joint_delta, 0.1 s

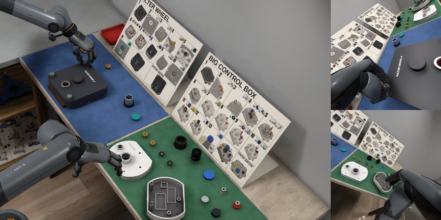R joints 77 120 -63 120 -78 60 -156, 464 -317 1095, 0 0 -100, 100 0 0, 96, tips 17 -13 122, 29 106 123, 6 107 125, -18 107 121. L joints 97 95 -111 107 112 -32 -13, 584 368 925, 0 0 -100, -86 52 0, 9, tips 17 -35 123, 25 -59 124, 6 -61 124, -14 -43 56. Torso joints 599. Base. Camera 291 -1117 2180, 30 64 -71, 93 -35 8

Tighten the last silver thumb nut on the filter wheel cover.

R500499500500500500500500 L499498502497506498493491t500499500i500501500m500501500r500500500 B500500500
